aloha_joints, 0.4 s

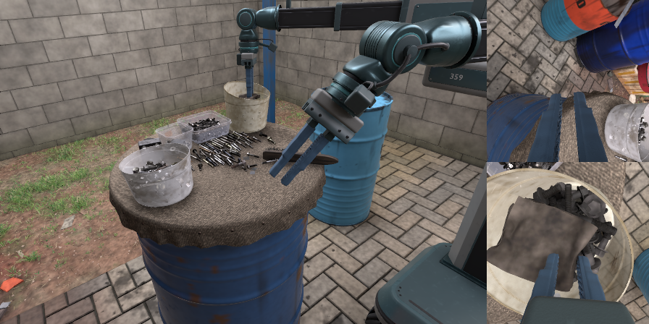R joints 53 150 150 5 -91 -6, 490 -715 125, 6 6 -100, -72 -69 -9, 20. L joints -24 144 147 0 -49 -110, 825 -173 182, 59 -26 -76, 52 -60 61, 13. Torso joints 755. Camera 1101 129 439, -48 -72 -50, -81 58 -5
[-0.415, 0.144, 0.147, 0.001, -0.862, -1.919, 0.16, 0.922, 0.150, 0.150, 0.088, -1.581, -0.110, 0.25, 0.755]

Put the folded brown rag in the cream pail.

[-0.415, 0.144, 0.147, 0.001, -0.862, -1.919, 0.16, 1.002, 0.154, 0.154, 0.317, -1.629, -0.181, 0.25, 0.755]
